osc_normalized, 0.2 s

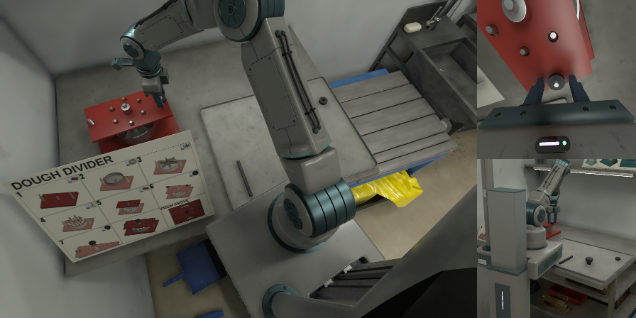R 624 149 110, 0 0 -100, 90 -44 0, 46. Base. Camera 18 224 809, 36 -24 -90, -51 -86 2

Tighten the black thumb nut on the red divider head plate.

[0.001, 0.000, -0.003, 0.000, 0.001, 0.010, 0.22, 0.000, 0.000, 0.000]
